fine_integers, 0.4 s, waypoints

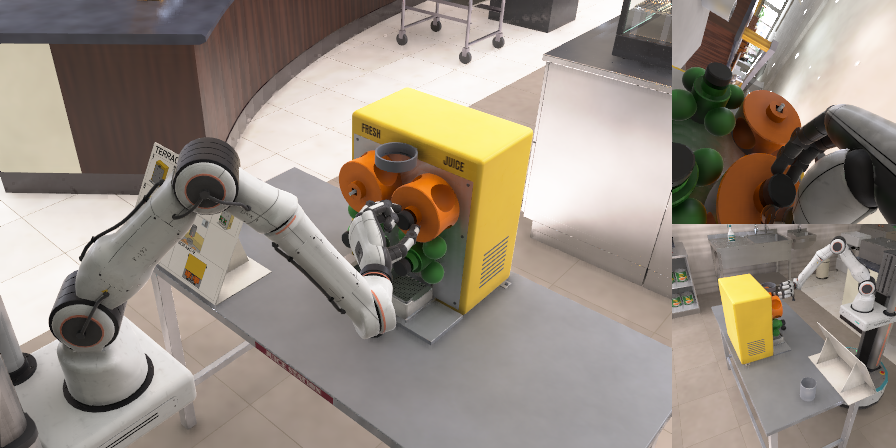R 698 -207 299, 100 0 -1, 0 95 30, 37, tips 21 36 177, 33 94 178, 9 95 177, -14 57 94, -31 56 84. Base. Camera -298 -970 1135, 60 58 -56, 69 -72 -1
69848,-20693,29909,2381,15665,2434,3700,2142,3611,17667,3341,9421,17781,850,9460,17744,-1405,5737,9404,-3056,5592,8422,0,0,0

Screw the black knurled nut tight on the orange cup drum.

69832,-20678,29924,2421,15653,2474,1849,2226,5351,17260,3260,8413,17610,828,8595,17561,-1405,5737,9004,-2956,5592,8022,30,29,8
